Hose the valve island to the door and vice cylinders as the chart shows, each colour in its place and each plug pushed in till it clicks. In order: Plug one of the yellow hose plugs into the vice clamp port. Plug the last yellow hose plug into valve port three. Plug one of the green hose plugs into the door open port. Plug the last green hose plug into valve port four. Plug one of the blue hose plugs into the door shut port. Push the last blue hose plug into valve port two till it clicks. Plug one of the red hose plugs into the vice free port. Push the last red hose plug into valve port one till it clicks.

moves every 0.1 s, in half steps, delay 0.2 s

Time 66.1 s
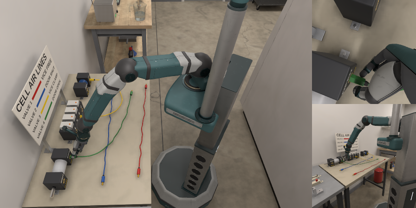C549 R389764386458563435505573568013t513529623i515569626m507544566e467644418

R501498501t500493500i500505500m500500502
R509484511501498501500t500492500i500507500m500500502
R518466525503494503500
R531456547507484507500m500500502
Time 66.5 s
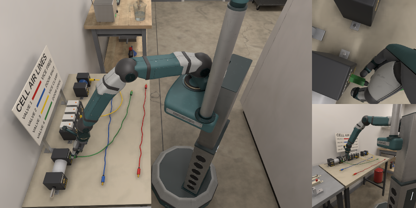C549 R389764386458563435505573568016t515525624i515569625m507544570e467644418

R540454566510474509500m500500502
R542462570513470512500
R539472567515470513500
R536480565516470512500
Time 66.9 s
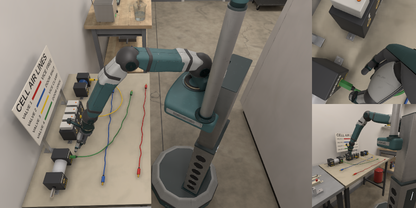C549 R395756395462564434494570571026t515518624i515575625m507544573e469631423

R533484565516470512500
R532486563519470512500
R531488561519470512500
R531490561519472512500
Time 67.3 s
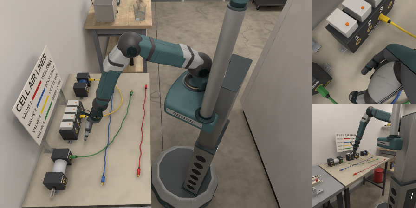C549 R403751409471569434471560575027t515518624i515575625m507544574e471621431

R531490561520472510500
R530492559522472509500
R529494558523472510500
R530496556523472510500
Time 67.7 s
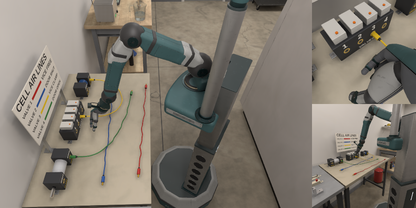C549 R410749423479576439449545573027t515518624i515575625m507544574e473616438

R530494556523474510500
R529494558525474509500
R530496556526474507500
R528498555526476507500
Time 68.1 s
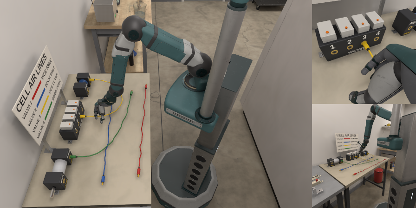C549 R417748436484584449432528567027t515518624i515575625m507544574e474613445

R528498555527476506500
R528498555527476506500
R530498554527478506500
R530500554529478504500
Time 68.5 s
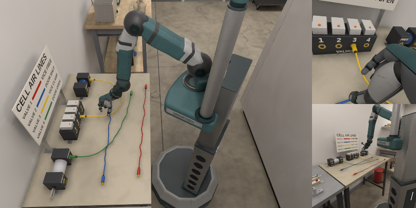C549 R423747448488592464419512557027t515518624i515575625m507544574e476611452

R530500554530478503500
R528502552530478503500
R528502552531478501500
R528502552530480500500
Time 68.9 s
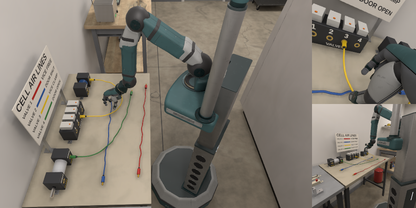C549 R429747460489598482410498543027t515518624i515575625m507544574e477610458

R528504552530480500500
R528506552533480500500
R528506552531480498500
R528508552531482498500
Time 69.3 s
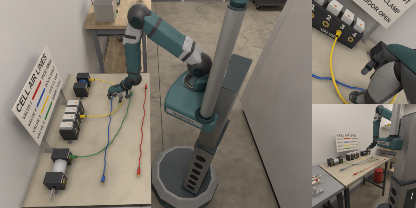C549 R435748472489599503404489526027t515518624i515575625m507544574e478611464

R531508552532482497500
R531510552532482497500
R528514552534484495500
R528516552532484494500
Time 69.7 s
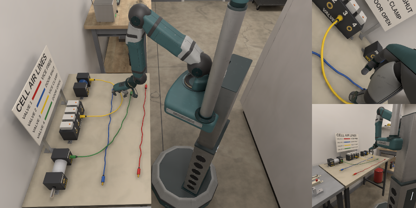C549 R441749484489596525401486509027t515518624i515575625m507544574e478613471

R528518552532486494500
R528522552534486493500
R528530550532486491500
R528542550533486490500
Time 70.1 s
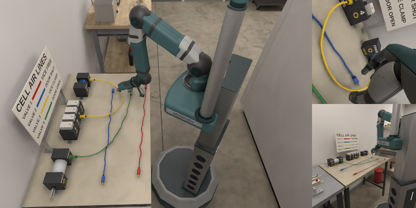C549 R447752496488588546401489494027t515518624i515575625m507544574e478619478

R528554547532488491500
R519552533521492495500
R509542517511496497500
R505524507
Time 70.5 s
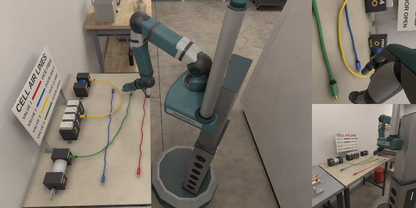C549 R453761507487575565402499482027t515518624i515575625m507544574e477631487

hold
hold
hold
R500520500t500505500i500495500
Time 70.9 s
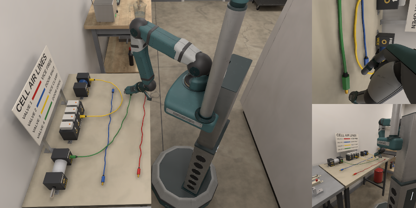C549 R454766509487572568402501480027t515518624i515575625m507544574e476638489

R499538501
R499538501t500505500
R500526500t500504500i500495500
R501514499t500504500
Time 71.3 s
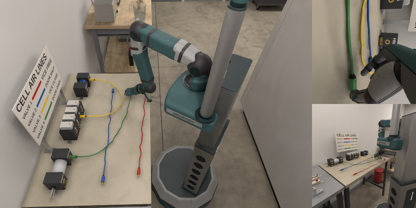C549 R454771509487572568402501481021t515522624i515571625m507544574e475642490

Ri500495500
R500500500t500504500i500495500
Rt500504500i500495500
Rt500504500i500495500
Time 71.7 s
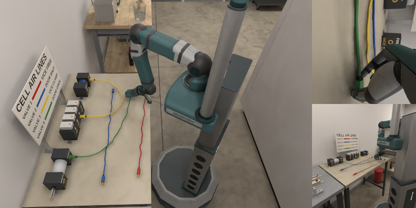C549 R454774509487572568402501481014t515526624i515567625m507544574e475646490

Rt500504500i500495500
Rt500504500i501495500
Rt500504500i501495500
Rt501505498i501494498
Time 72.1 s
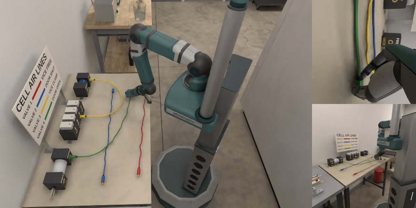C549 R454774509487572568402501481008t515530624i515561626m507544574e475646490

Rt501514495i502485494m500500497
Rt503522492i504479491
Rt502522492m500500497
Rt502523492i503480492m500500497
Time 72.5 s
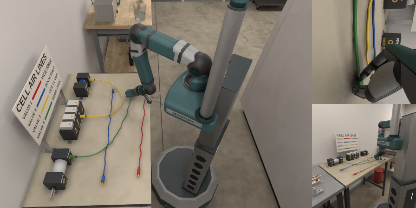C549 R454774509487572568402501481005t515531624i516558625m507544573e475646490

Rt503525491i502478490m500500497
Rt505524491m500500497
Rm500500497
R500488500m500500497
